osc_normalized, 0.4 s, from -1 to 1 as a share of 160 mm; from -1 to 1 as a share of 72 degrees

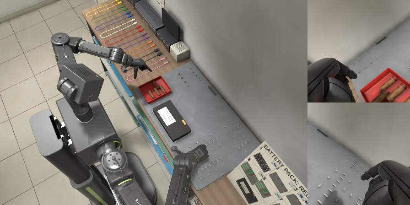R 421 -269 162, 8 21 -98, 99 10 11, 61, tips 12 -11 103, 13 89 104, 5 36 62, -8 33 56, -17 33 50. L 417 271 163, 8 -21 -97, -99 9 -10, 59, tips 12 10 103, 12 -87 105, 5 -36 62, -8 -34 56, -18 -32 50. Base. Camera 103 -617 1370, 19 49 -85, 88 -47 -7

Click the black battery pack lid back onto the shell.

done
